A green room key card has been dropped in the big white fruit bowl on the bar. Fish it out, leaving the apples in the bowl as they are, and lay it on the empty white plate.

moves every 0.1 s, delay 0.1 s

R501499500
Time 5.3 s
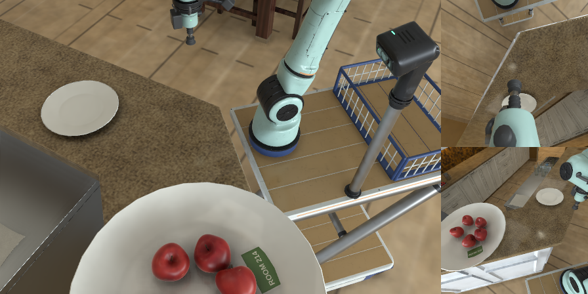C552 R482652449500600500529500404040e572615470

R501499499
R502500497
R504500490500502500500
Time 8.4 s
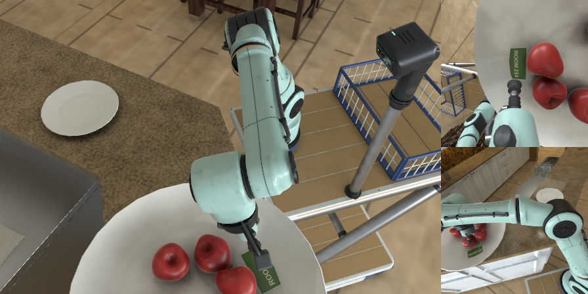C552 R516668323531595492423520439040e517627419

hold
hold
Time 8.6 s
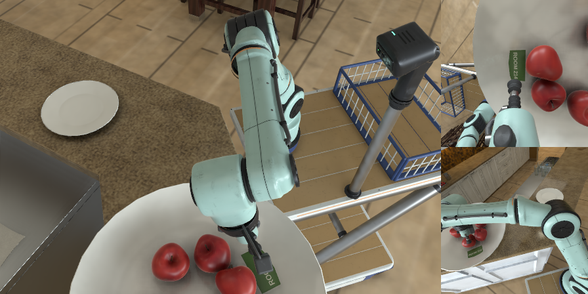C552 R517668322531595491423520439040e517627419

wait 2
R502498502
hold
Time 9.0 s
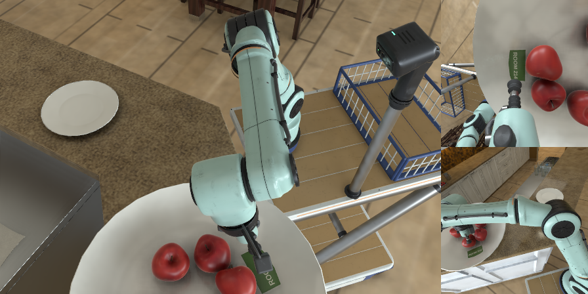C552 R517668322531595491423520439040e517626419

hold
hold
R501501502
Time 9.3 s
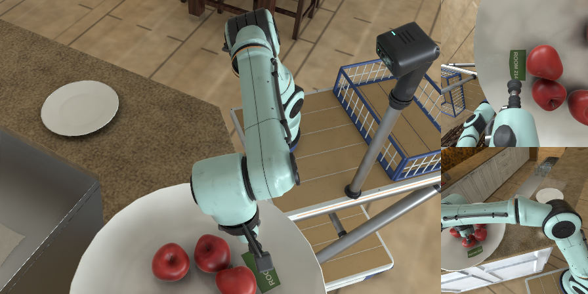C552 R517668323531595491423520439040e517626419

R501505504
R502515507e496498507
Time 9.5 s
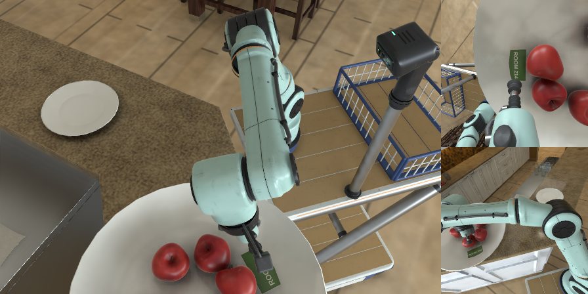C552 R517670323531595491423520439040e517626420

R503524509
R502529508
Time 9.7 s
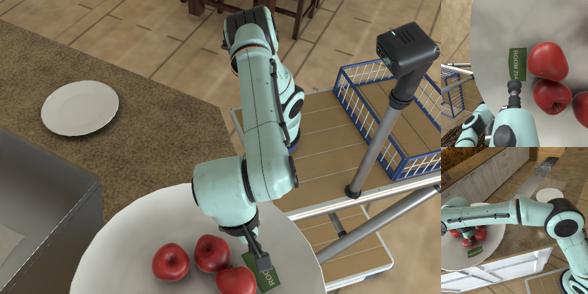C552 R517677325531595492423520439040e516625422

R502530507
R501526505
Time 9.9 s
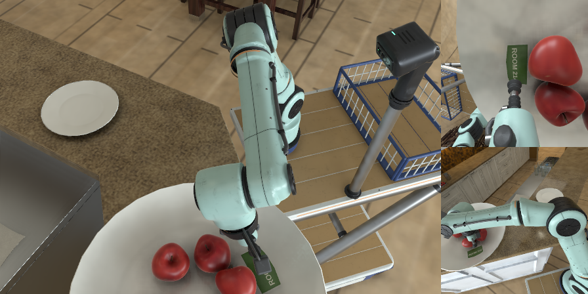C552 R517682326531595492423520439040e516625423

R501519503
R501513501
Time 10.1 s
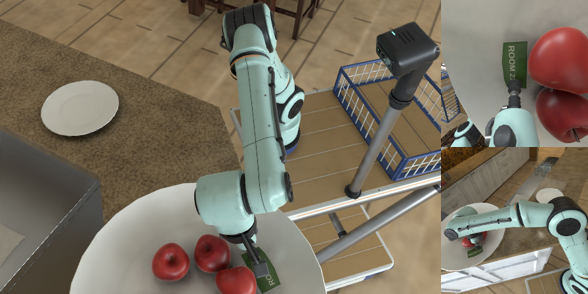C552 R517687327531595492423520439040e516625423

R502508501
R502505501
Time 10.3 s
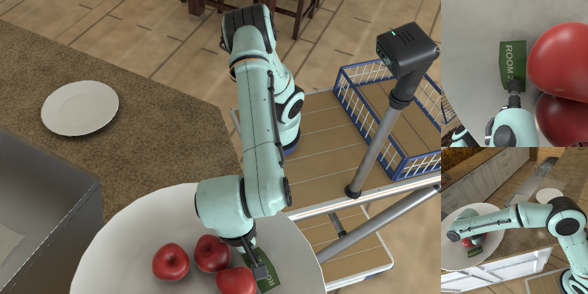C552 R517689327531595491423520439040e515625422

R501503501
R499502502
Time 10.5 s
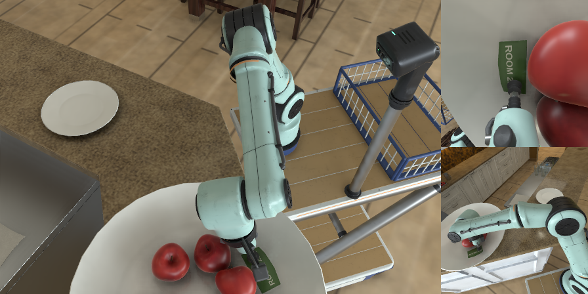C552 R517690327531595491423520439040e515625422

R498501503
R496500504
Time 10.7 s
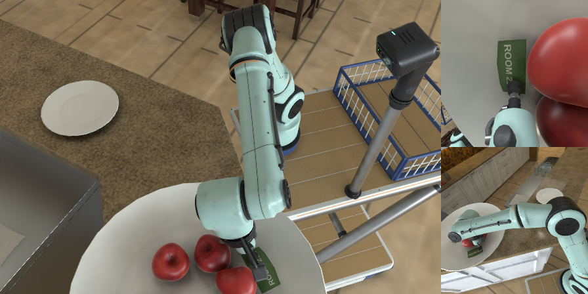C552 R517690327531595491423520439040e515625423

R495500505501500502500
R493500506502500506500
